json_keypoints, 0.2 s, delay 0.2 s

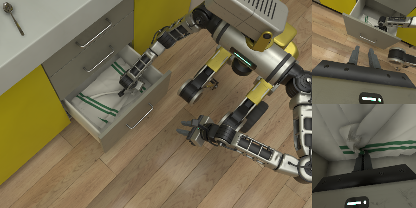R 230 -411 171, -50 -11 -86, 21 -98 1, 4. L 398 -12 560, 14 -70 -70, -98 -20 0, 28. Camera 829 137 1765, -33 -22 -92, -68 73 6
{"right": {"points": [290.2, -396.9, 273.7, 227.2, -399.1, 170.9, 232.2, -422.2, 171.0]}, "left": {"points": [381.3, 71.9, 644.2, 375.0, -16.7, 560.0, 421.8, -7.2, 560.0]}}

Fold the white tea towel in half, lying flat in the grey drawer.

{"right": {"points": [287.5, -387.3, 271.2, 222.4, -379.0, 168.4, 231.7, -422.3, 168.5]}, "left": {"points": [381.4, 71.8, 644.2, 375.1, -16.7, 560.1, 421.9, -7.2, 560.1]}}
